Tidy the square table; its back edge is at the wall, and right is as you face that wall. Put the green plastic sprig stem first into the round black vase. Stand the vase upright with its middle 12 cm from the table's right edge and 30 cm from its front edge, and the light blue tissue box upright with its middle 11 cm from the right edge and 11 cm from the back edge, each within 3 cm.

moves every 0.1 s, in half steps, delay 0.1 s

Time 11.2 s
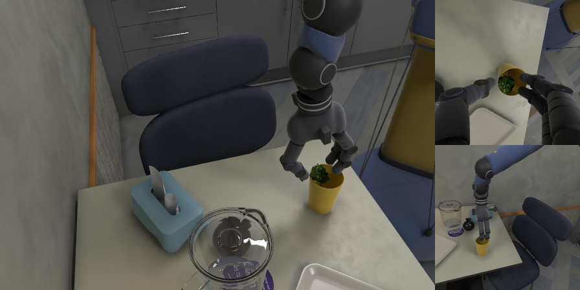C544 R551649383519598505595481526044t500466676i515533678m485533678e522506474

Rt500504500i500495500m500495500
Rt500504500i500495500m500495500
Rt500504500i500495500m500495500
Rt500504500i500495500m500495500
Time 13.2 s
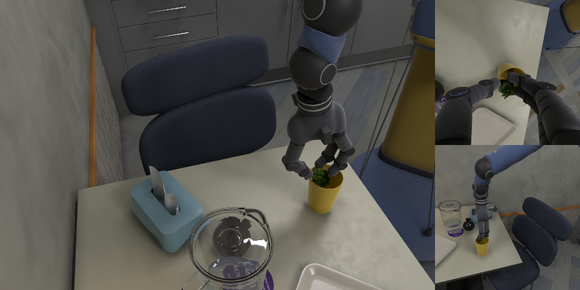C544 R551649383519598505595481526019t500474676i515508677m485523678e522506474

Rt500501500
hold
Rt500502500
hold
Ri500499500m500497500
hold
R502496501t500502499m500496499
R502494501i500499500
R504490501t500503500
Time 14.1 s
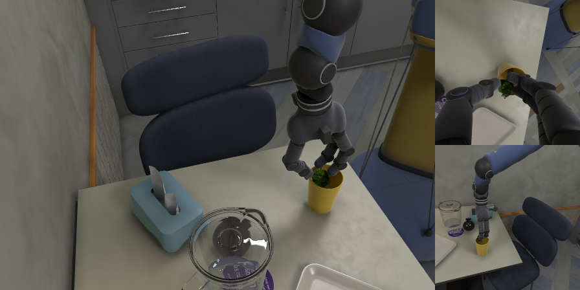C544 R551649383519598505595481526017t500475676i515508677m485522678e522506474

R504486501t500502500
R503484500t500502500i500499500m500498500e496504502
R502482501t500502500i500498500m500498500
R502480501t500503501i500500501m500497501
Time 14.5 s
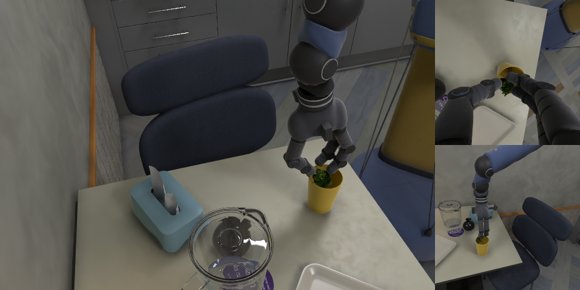C544 R551647383519598505595481526013t500478676i515507677m485519677e522505475

R502484501t500503501m500497501
R503490500t500504501m500496501
Rt500505500m500495500
Rt500505500m500494500
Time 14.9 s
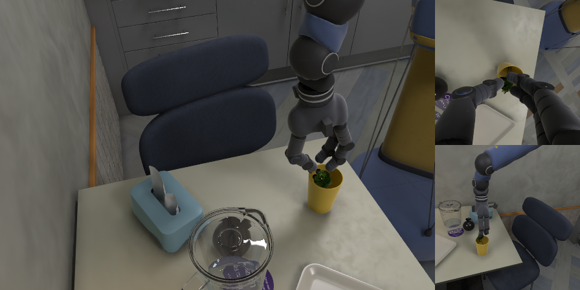C544 R551644383519598505595481526007t500482677i515507678m485515678e522504476

Rt500506500m500494500
Rt500494500i500513500m500507500
R502498501499496502500t500484500i500522500m500518500
R503498500499492502500t500477500i500520500m500524500
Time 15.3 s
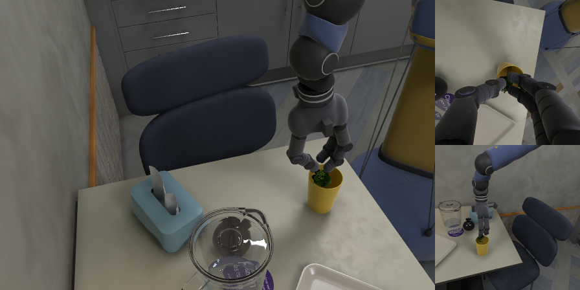C544 R551644383518598505595481526008t500483677i515513678m485514678e522504476

R504496498499490502500i500519500m500518500
R504496498498488503500
R504496498496486505500e504500491
R504496498498482506500e500508490
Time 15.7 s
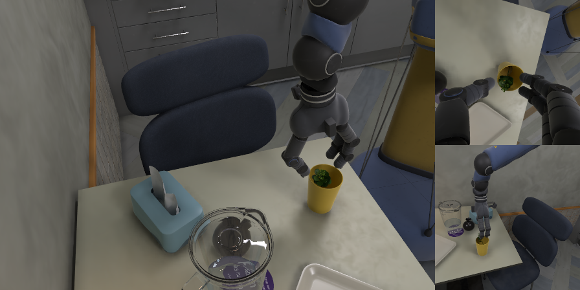C544 R551644382516599505592483534049t500463677i515535678m485535678e523502474

R507498498499482504500
R505498496498482503500e497514490
R504496498496482505500e496514495
R504496498496482505500e496514495
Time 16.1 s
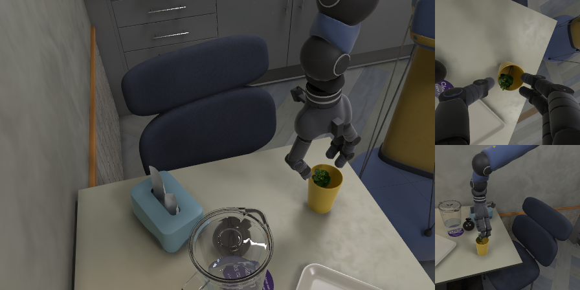C544 R551644382513599505588486546051t500463677i515536678m485536678e523503473

R507496498498482503500e499512492
R505498496499482504500e497512490
R505498496498482506500e497512490
R505498496496482505500
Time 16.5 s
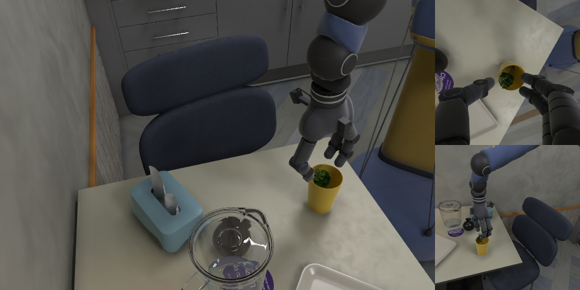C544 R552644381509599505581490558051t500463677i515536678m485536678e523505472

R504496498498482503500e496514495
R504496498498482503500
R504498498496484505500e498512493
R505496496498484506500e498510493
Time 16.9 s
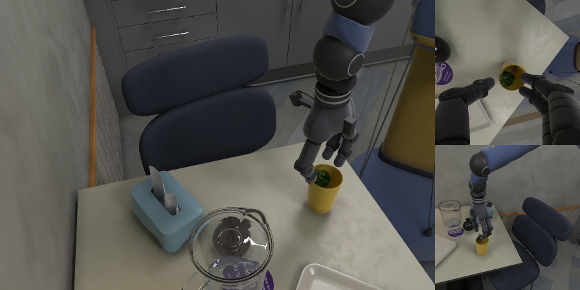C544 R552644380506600504572493569051t500463677i515536678m485536678e523506471

R505496496499486504500
R504496498498488503500
R503496500499492502500e497506500
R502496501499494502500e496512499
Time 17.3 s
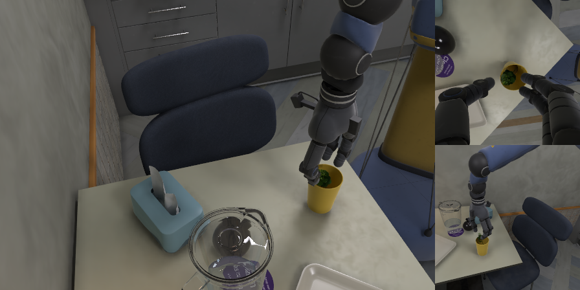C544 R552644379503600503565496575051t500463677i515536678m485536678e523506471

R503498500
R503498500
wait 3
R502498501
R502502501
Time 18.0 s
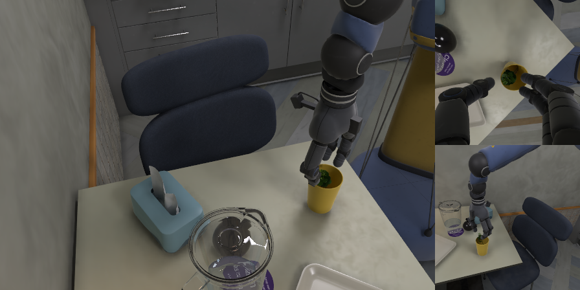C544 R552644379502600503564497577051t500463677i515536678m485536678e523507471

R502504501
R503506502
R503506502
R503508502
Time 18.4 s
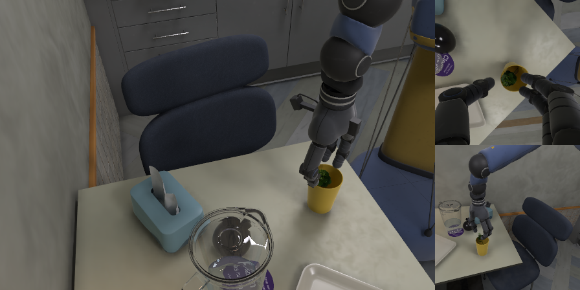C544 R552645379502600503564497577051t500463677i515536678m485536678e522508470

R502508501
R502508501
R502508501
R502506501
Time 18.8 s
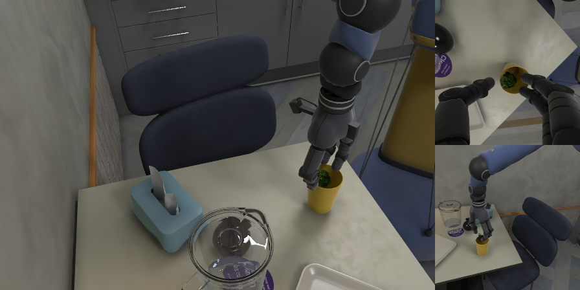C544 R552648380502600503564497577051t500463677i515536678m485536678e522509470

R503506500
R503506502
R505504506
R507500508
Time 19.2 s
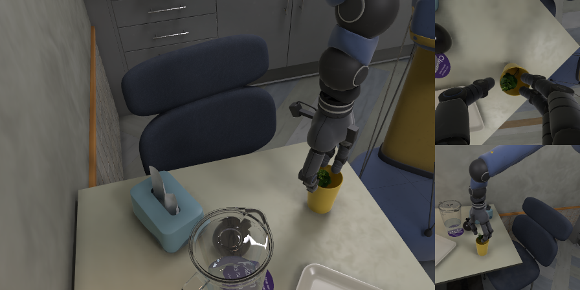C544 R552650380502600503564497577051t500463677i515536678m485536678e522510469

R509498509
R510496510
R510496510
R509496509
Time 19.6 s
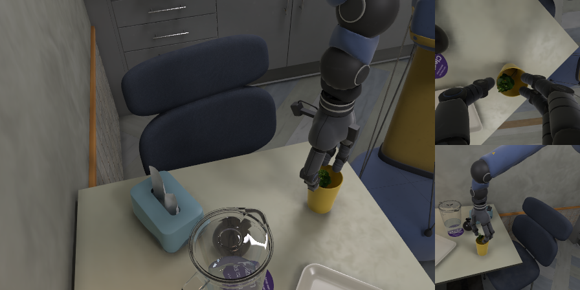C544 R553650381502600502564497577051t500463677i515536678m485536678e522510470

R508498506
R508498506
hold
R505496504
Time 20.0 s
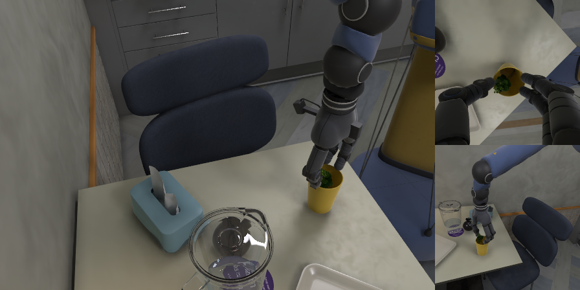C544 R555650383502600502564497577051t500463677i515536678m485536678e521510471

hold
hold
hold
R502494501
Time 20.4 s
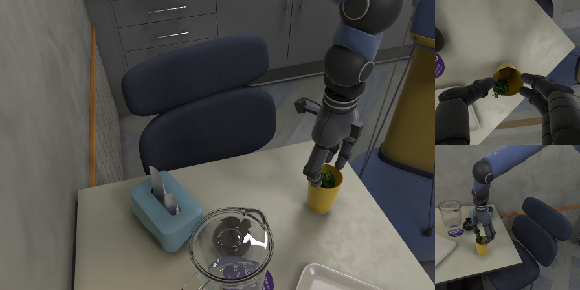C544 R555650383502600502564497577051t500463677i515536678m485536678e521509471

R501490498
R501486498500502500500
R500484497
R500480497500504500500
